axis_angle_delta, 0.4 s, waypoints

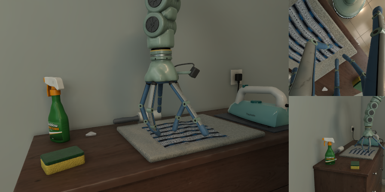R 437 256 64, 0 0 -100, 8 100 0, 46, tips 0 -34 192, 138 -45 165, 15 21 192, -15 21 192, -138 -45 165. Camera -73 522 241, 92 -38 -13, -39 -92 -4

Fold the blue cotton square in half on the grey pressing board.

position: 0.0 0.0 -0.5; gripper: 2.8; thumb: 0.0 1.0 0.0; index: -0.1 0.0 0.0; middle: -0.1 -0.2 -0.1; ring: 0.1 -0.2 -0.1; little: 0.1 0.0 0.0
